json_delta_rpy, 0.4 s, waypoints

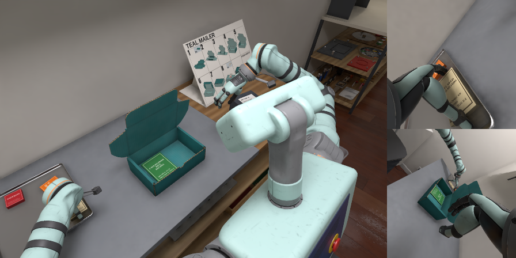R 444 -235 1044, 28 9 -96, 17 98 14, 36, tips 12 15 104, 17 64 105, 4 64 105. L 589 321 856, 1 4 -100, -100 2 -1, 81, tips 12 26 94, 18 -104 95, 3 -104 96. Base. Camera 23 332 1575, 52 -51 -68, -70 -71 0

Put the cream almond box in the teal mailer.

{"right": {"position": {"x": 0.1, "y": 0.0, "z": -0.1}, "thumb": {"thumb_x": -0.2, "thumb_y": -0.2, "thumb_z": 0.0}, "index": {"index_x": 0.0, "index_y": 0.1, "index_z": 0.0}, "middle": {"middle_x": 0.0, "middle_y": 0.1, "middle_z": 0.0}}, "left": {"position": {"x": -0.3, "y": -0.1, "z": 1.5}, "rotation": {"roll": 0.0, "pitch": -0.1, "yaw": 0.0}, "thumb": {"thumb_x": 1.0, "thumb_y": 1.8, "thumb_z": -0.8}, "index": {"index_x": 0.0, "index_y": 13.8, "index_z": 9.7}, "middle": {"middle_x": 0.0, "middle_y": 12.6, "middle_z": 8.8}}}
